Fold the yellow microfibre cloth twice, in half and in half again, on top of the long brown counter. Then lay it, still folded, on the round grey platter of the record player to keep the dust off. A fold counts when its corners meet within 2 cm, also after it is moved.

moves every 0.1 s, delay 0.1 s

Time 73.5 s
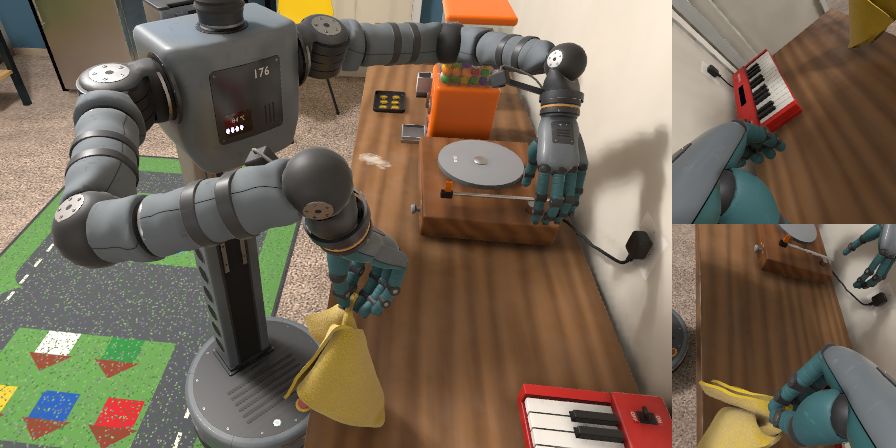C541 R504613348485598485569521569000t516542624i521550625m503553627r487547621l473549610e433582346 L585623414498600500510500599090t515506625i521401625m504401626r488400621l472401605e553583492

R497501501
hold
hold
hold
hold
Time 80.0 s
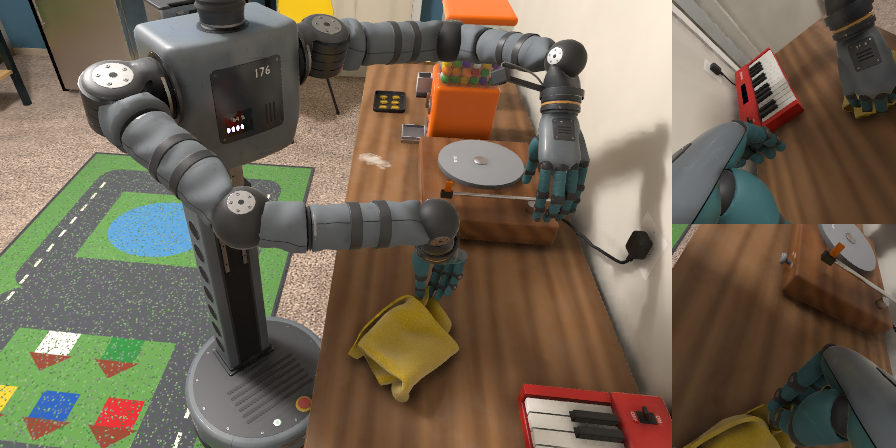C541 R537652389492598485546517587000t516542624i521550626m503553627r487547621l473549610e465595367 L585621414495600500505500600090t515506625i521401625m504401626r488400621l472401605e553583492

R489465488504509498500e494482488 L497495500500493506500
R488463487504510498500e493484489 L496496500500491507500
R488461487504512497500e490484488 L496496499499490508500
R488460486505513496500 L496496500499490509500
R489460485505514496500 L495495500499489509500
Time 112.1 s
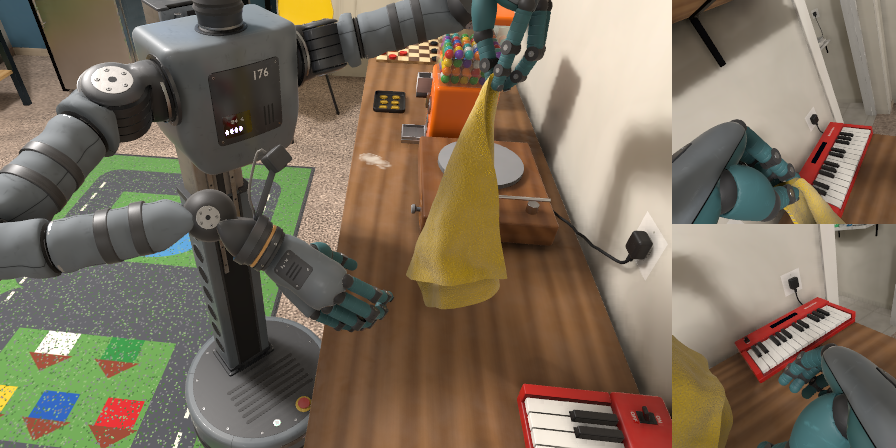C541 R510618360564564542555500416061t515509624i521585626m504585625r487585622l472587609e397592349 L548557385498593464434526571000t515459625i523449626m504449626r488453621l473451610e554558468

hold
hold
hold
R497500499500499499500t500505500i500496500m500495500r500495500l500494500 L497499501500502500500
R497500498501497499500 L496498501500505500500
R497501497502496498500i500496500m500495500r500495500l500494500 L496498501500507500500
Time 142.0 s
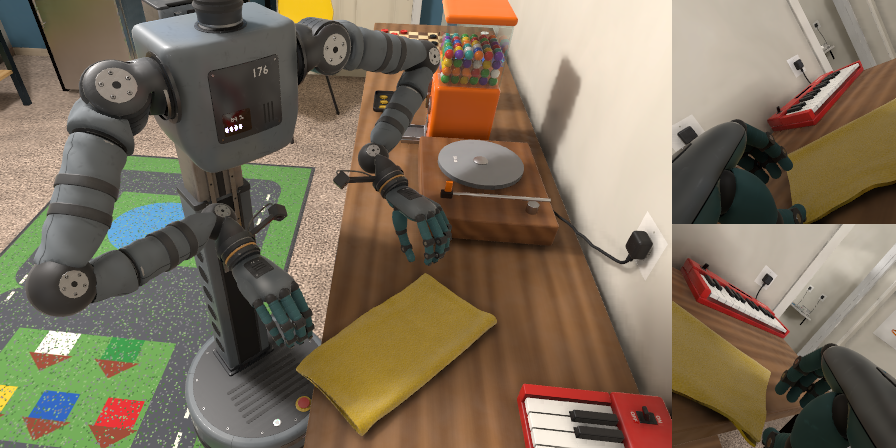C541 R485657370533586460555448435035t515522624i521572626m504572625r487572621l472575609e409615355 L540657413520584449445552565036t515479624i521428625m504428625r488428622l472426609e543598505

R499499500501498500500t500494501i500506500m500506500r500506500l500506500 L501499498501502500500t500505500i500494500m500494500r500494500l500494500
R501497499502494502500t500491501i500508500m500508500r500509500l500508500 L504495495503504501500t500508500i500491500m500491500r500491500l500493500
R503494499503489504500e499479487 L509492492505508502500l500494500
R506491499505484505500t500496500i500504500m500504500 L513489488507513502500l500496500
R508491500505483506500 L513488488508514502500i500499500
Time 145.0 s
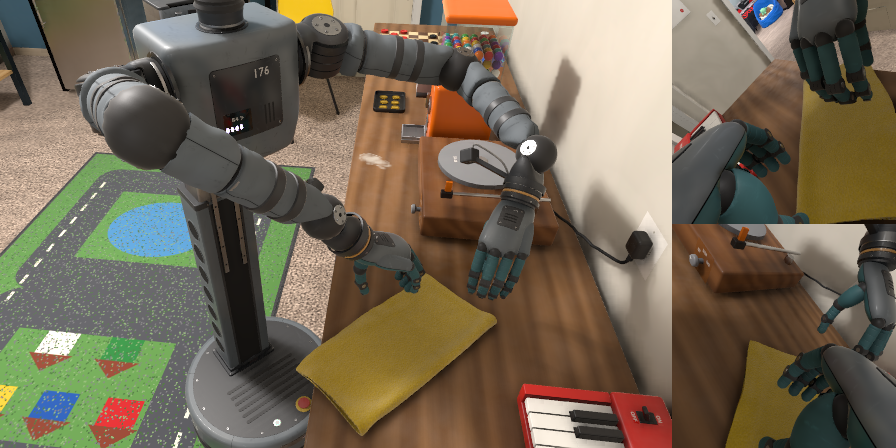C541 R522649389504600502592496538052t515513625i521580626m504580625r487581621l472582609e451559357 L563648390491599489549514586052t515487624i521420625m504419626r488419622l472417609e556591475

R510505511498491504500e507548493 L498504495502509498500
R522508522497484506500e526553509 L499508493502515497500
R533511528498482505500 L500512493502517497500
R532513527498485503500 L498515495501514497500
R525513521498489502500e530540533 L495515497501510498500
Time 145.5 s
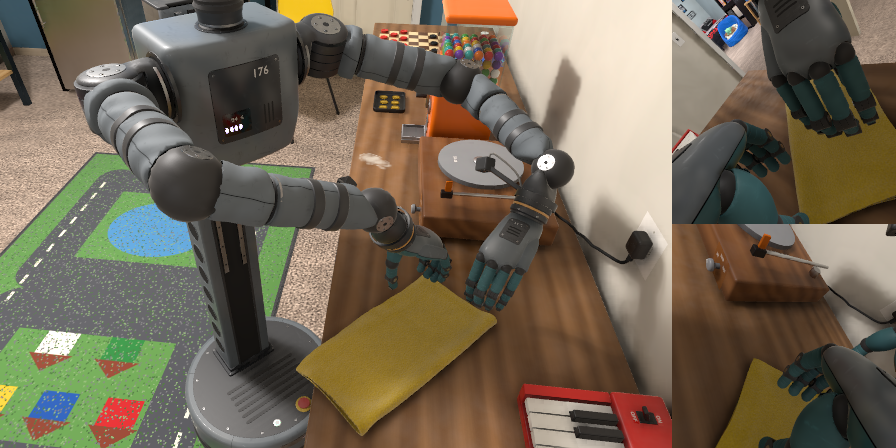C541 R537653398496600498581504558052t515513625i521580626m504580625r487581621l472582609e462580361 L564652387493600494568509573052t515487624i521420625m504419626r488419622l472417609e555594462

R517513516499493501500e523539531 L493515499501507498500
R509513510499496500500e518530527 L493514500500504499500
R504512505e514521522 L494512502500502500500
R501508503e510515517 L496508502
hold
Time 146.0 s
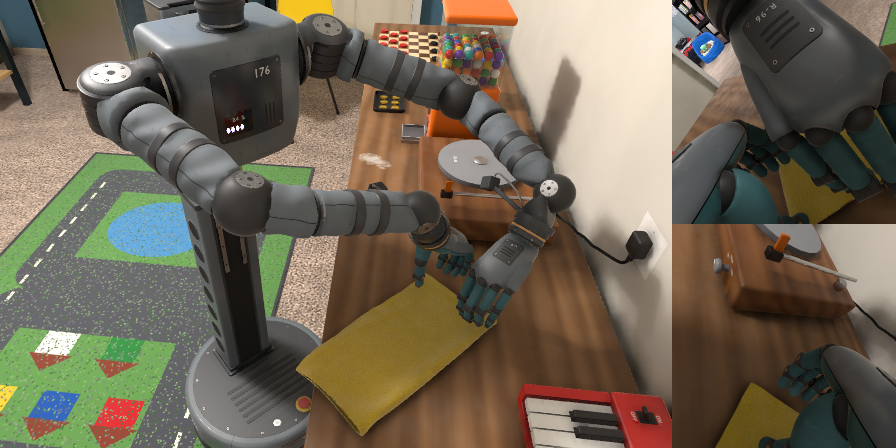C541 R545660404494600496575507566052t515513625i521580626m504580625r487581621l472582609e468592370 L562660386494600495575508566052t515487624i521420625m504419626r488419622l472417609e554597458

R497500500500500500500 L497500501500500499500
hold
hold
hold
R497504501498500500500 L497503503500499500500
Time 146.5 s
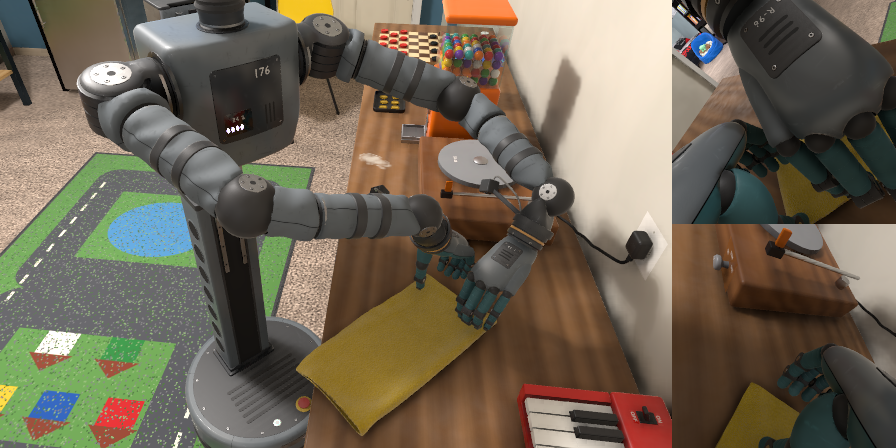C541 R546661404494600496575507566052t515513625i521580626m504580625r487581621l472582609e468593370 L562661386494600495575507565052t515487624i521420625m504419626r488419622l472417609e554597458

R499511502497500501500 L498510504499498502500
R499516503497500501500 L498515504498498502500
R498517502 L498515503
R497514501 L497513502
R496511501 L496510502
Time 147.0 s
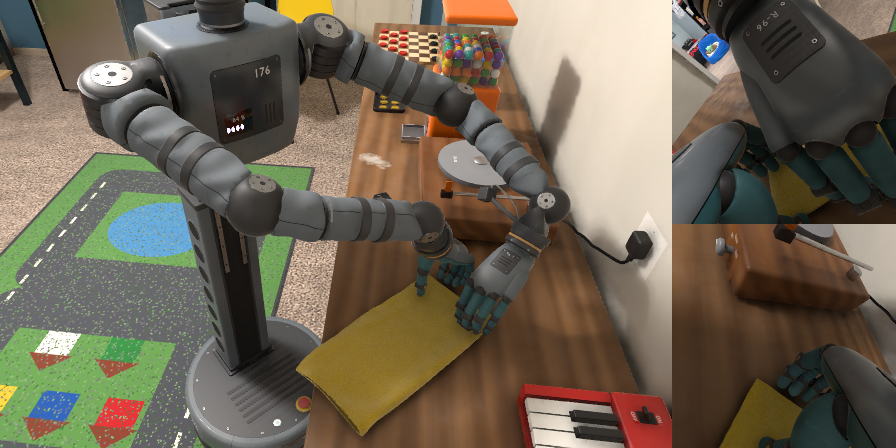C541 R547668404492599493574510566052t515513625i521580626m504580625r487581621l472582609e470597375 L563667387492599493574510567052t515487624i521420625m504419626r488419622l472417609e552601457

R495508500 L496508502
L496505502
hold
hold
R494505499t500506500i500495500m500495500r500495500l500496500 L496504502t500494500i500505500m500505500r500505500l500505500
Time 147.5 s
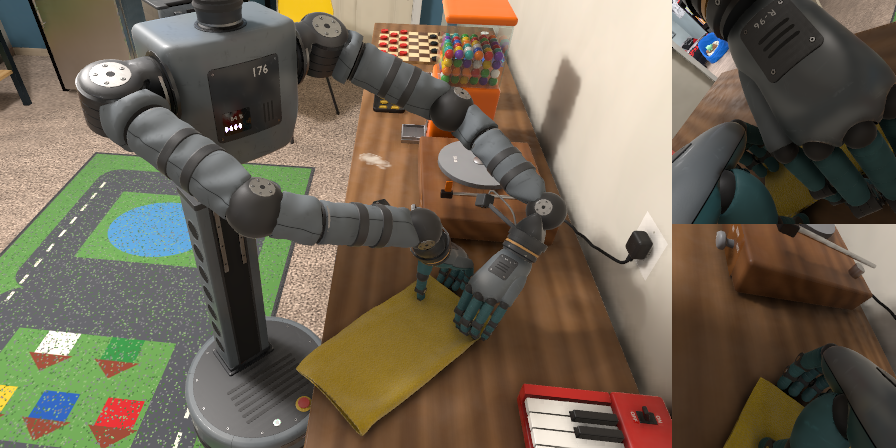C541 R547669405494600494575509566052t515513625i521579625m504580625r487581621l472582609e470598376 L563669387493599493573510567053t515487624i521420625m504419625r488419622l472417609e552602456

R493503499498500502500 L495502501501500500500
R492502498t500506500r500495500l500496500 L494502500i500505500m500505500r500505500l500505500
R491502497497499502500t500505500m500495500r500495500l500496500 L493501500i500505500m500505500r500505500l500505500
R491502497t501505500i500495500m500495500r500495500l500496500 L493500500499500501500i500505500m500505500r500505500l500505500
R492502497498500502500t500505500m500495500r500495500l500496500 L494500500t500495500i500505500m500505500r500505500l500505500
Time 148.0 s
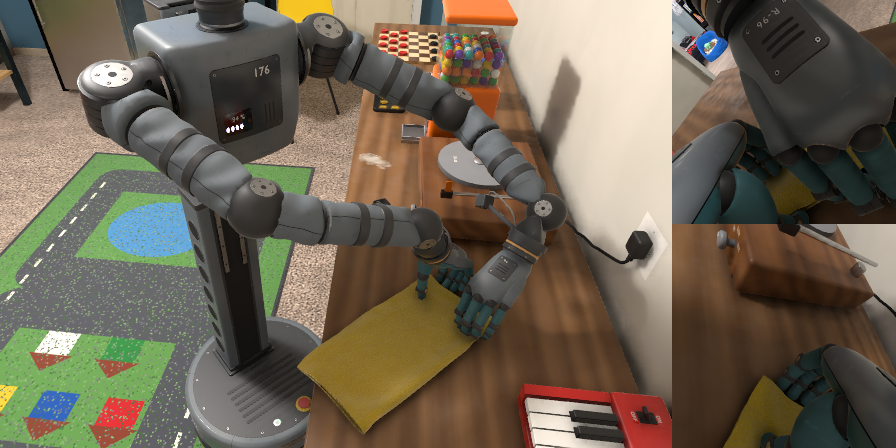C541 R546669404492599492574511566040t515520625i521577625m504572625r487573621l472576609e470598375 L562669386492599493573510567041t515483624i521427625m504427625r488427622l472425609e552602456

R492502497t500505500i500495500m500495500r500495500l500496500 L494500501i500505500m500505500r500505500l500505500
R492502497498500502500t500506500i500495500m500495500r500496500l500496500 L494500501499500501500t500495500i500505500m500505500r500505500l500505500
R492501497t500506500i500495500m500495500r500496500l500495500 L494501500t500495500i500505500m500505500r500505500l500505500
R492501497498500501500t500506500i500495500m500495500r500496500l500495500 L494501500t500495500i500506500m500505500r500505500l500505500
R492501497498500501500t500506500i500495500m500495500r500496500l500495500 L494501500499500501500t500495500i500506500m500505500r500505500l501505500
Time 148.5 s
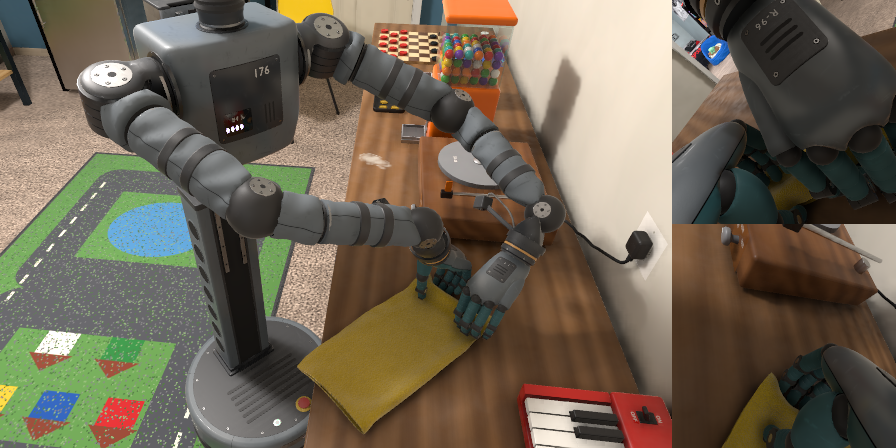C541 R545669403490599491574513566027t515526625i521572625m504566625r487567621l472570609e470597374 L561669385491599492573512567031t515479624i521434626m504433625r488433622l472432609e551603456

R493501497497500502500t500506500i500495500m500495500r500496500l500494500 L494501501t500495500i500506500m500505500r500505500l501505500
R493502498497500502500t500506500i500495500m500495500r500496500l500494500 L494501501499500501500t500495500i500506500m500505500r500506500l500505500
R493501498498500502500t500506500i500495500m500495500r500496500l501494500 L495501501498500502500t500494500i500506500m500505500r500506500l500505500
R493501497498500502500t500507499i500495500m500494500r500495500l501494500 L494501501498500502500t500494500i500507500m500505500r500506500l500505500
R493501498497500503500t501507499i500495500m500494500r500495500l500494500 L494501500498500502500t500494500i500507500m500505500r500506500l500505500
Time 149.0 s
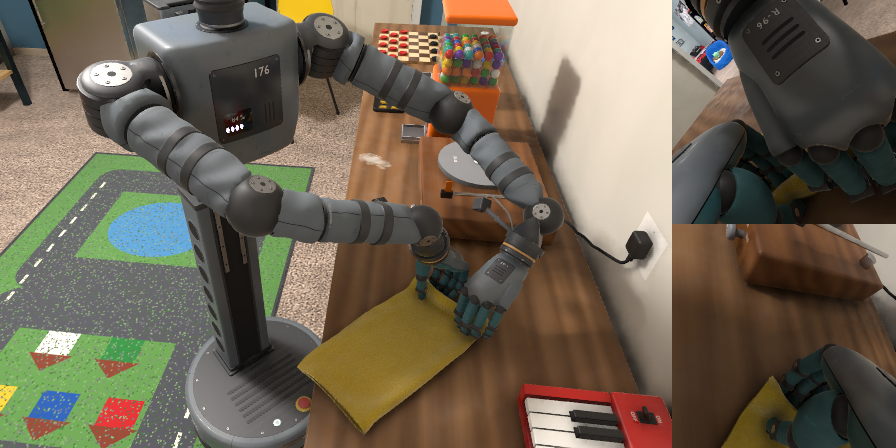C541 R544669402488599489574517566013t514534625i521565625m504559626r487561621l472561610e470596374 L560669384488599489573516567017t515473625i521442626m504441626r488442622l472440609e551604456

R493501498496500503500t501507499i500495500m500494499r500495500l500494500 L494501500498500502500t500494500i500508499m500506500r500506500l500505500
R493501498496500504500i500495500m500493499r500495500l500494500 L494501501497500503500t500493500i500508498m500506500r500506499l500505500
R493501498497500503500t501502499i500494500m501497499r501495500l500494500 L494501501498500503500t500492500i500507498m500506500r500506499l500505500
Ri500494500r501495500l500494499 Lt500496499m500507499r500505500l500505500
Ri500493500r500494500 Lt500492499i499504499m501503499l500504500
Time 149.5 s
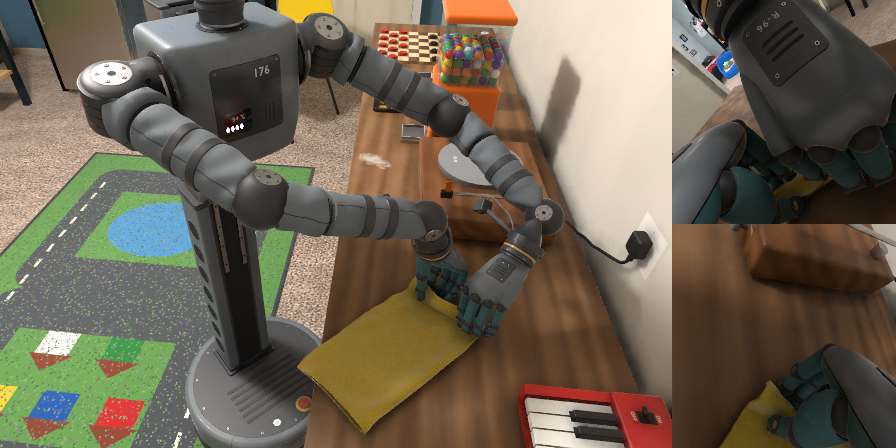C541 R543669401483597484572524565008t514534626i521558626m504555627r487554622l472552610e472595376 L559668383483597485572523566008t515470626i522447626m503447627r488450621l472448609e550605455

Ri500493499r500494500 Lt501481494i498510496m501506497r500502500
Ri500492499r500495499 Lt502470490i498516494m501508496
Ri500492498 Lt503465485i498520491m501510494
Rt501507499i500496499m500498499 Lm501510495
Rt502519495i499492497m500495498
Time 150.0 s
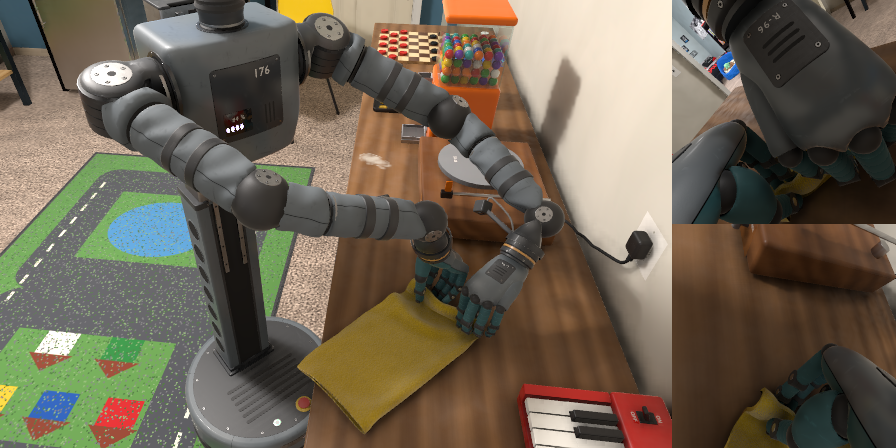C541 R543669400482597484572524565007t514531626i522552626m504555626r487549622l472549609e472595376 L559669383483597485572523566004t516467625i522448626m504449626r488453622l472451609e550605455

Rt504530489i498487494m500492496
Rt505535485i498482492m500491495
hold
Rm501491496
Rt505533486
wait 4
R496498501 L497499503
R496495502 L497496503500500499500
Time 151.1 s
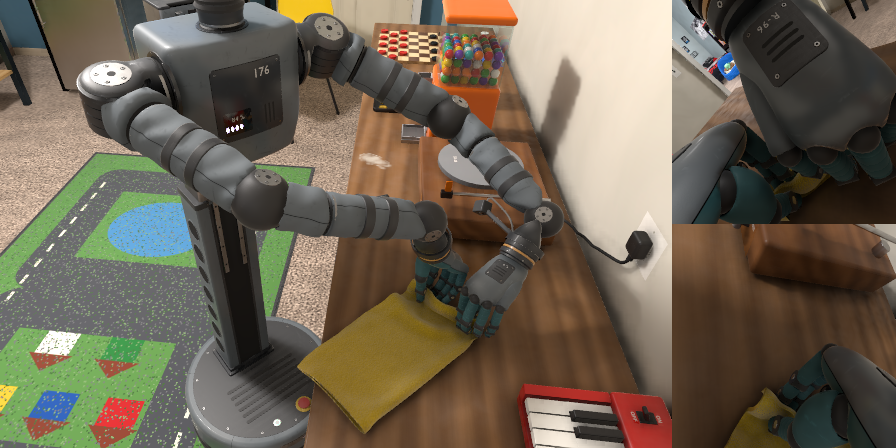C541 R542669400482597483572524565004t513534625i519553626m504553625r487549622l472549609e472595376 L558668383483597485572523566004t516466625i521447626m505449626r488453622l472451609e550605455

R497491503 L498491503
R497487502e506504510 L499487504
R497484502e504504509 L499484504
R496485502e505502509 L498483503
R497486502e506504511 L498485502
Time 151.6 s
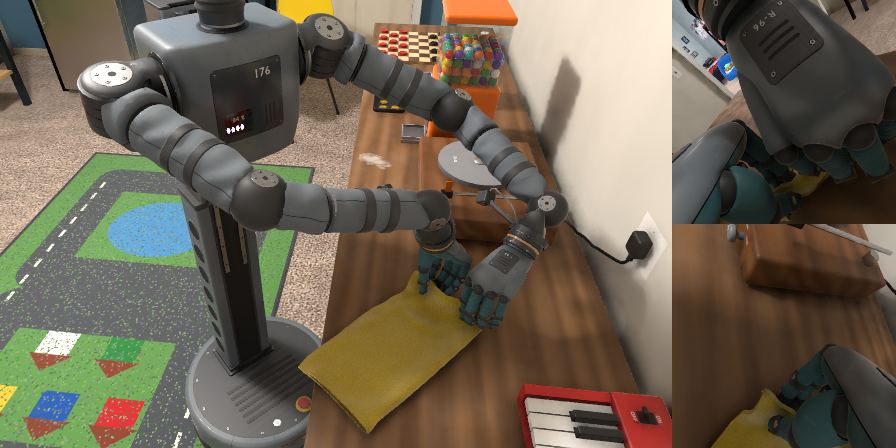C541 R543662401482597483572524565004t513535625i519553626m504554625r487549622l472549609e471594375 L559661384483597485572523566004t516466625i521447626m505449626r488453622l472451609e552602458

R497489502 L498489502
R496494502 L497494502
hold
hold
R494496498 L495495499501500499500
